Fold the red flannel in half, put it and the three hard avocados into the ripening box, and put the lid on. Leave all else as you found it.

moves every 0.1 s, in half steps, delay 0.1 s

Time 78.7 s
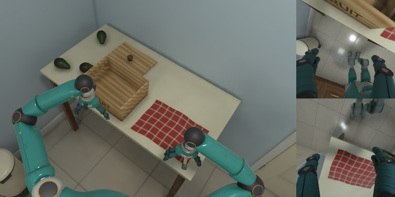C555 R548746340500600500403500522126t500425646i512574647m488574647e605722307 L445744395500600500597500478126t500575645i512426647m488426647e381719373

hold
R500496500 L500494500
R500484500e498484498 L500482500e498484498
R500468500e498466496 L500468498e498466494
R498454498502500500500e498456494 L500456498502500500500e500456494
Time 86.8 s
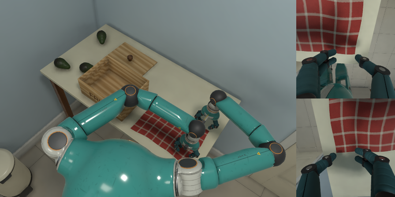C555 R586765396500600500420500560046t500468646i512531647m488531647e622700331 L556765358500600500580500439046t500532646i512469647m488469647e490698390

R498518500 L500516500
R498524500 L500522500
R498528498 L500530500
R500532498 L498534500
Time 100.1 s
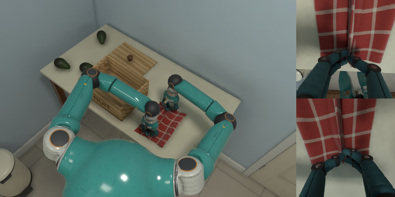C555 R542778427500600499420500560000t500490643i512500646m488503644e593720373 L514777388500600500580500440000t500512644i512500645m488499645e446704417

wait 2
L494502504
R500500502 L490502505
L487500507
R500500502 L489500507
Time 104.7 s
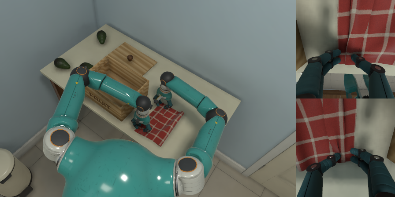C555 R533779434500600500420500560024t500479645i512519646m488519646e584720379 L503779397500600500580500440025t500522646i512480647m488480647e434704419

Lt500498500
R500500500
hold
hold
R502494500502500500500 L500494500
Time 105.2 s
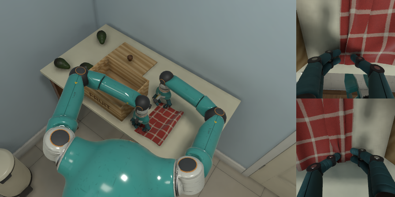C555 R533779434500600500420500560024t500479645i512519646m488519646e584720379 L503779397500600500580500439023t500521646i512480647m488480647e433704419

R504486498 L504488498
R511484493502500502500 L513486491502500502500
R517490485502500504500 L521488484504500504500t500501500
R526496480502500504500 L528494478504500504500
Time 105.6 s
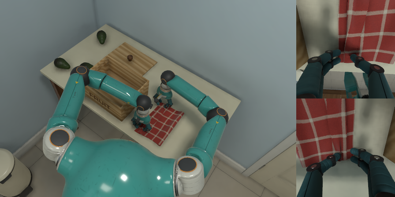C555 R535776432498600501420498560024t500479645i512519646m488519646e587719377 L505777395498600501580502439023t500520646i512480647m488480647e437703418

R530498478504500504500 L530500476502500504500
R526504480 L526504480502500504500
R519508483502500502500 L521508486
R511510491 L513512493
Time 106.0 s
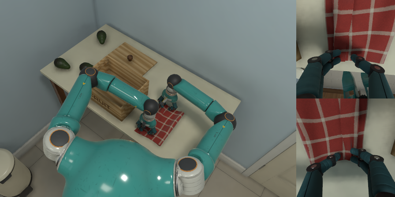C555 R540777428496600503420495560024t500479645i512519646m488519646e594720372 L511777391496600503579505439024t500521646i512480647m488480647e446704417

R504512496 L504512498
R502512500 L500510500
R500510500 L500506498
R500506500
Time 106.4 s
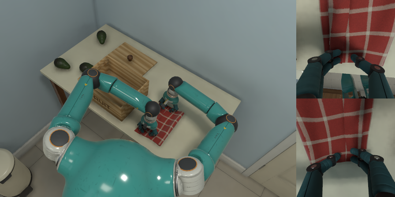C555 R541779428496600504420495560024t500479645i512519646m488519646e595721371 L512779390496600503579505440024t500521646i512480647m488480647e447705417

L500502500
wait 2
R496502502t500495500i500505500m500506500 L496502502t500504500i500495500m500496500
R494502506498500500500t500485500i500513500m500516500 L494502506t500515500i500485500m500486500
R492502505498500498500t500480499i500516500m500522500 L491502507500500498500t500520499i500479499m500479499
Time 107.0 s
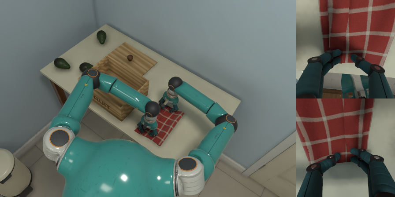C555 R541779428496600503420495560027t500477645i512521646m488521646e594721372 L512779391496600503579505439026t500522645i512479647m488479647e446705417

R492502505t500480499m500521499 L491502507498500498500t500520499i500480499m500479499
R496500504t500485499m500515499 Lt500516499i500485498m500484498
Rt500490500m500507500 Lt500510500i500499500m500496500
Rt500503501i500497500m500497501 Lt500496500i500505500m500505500
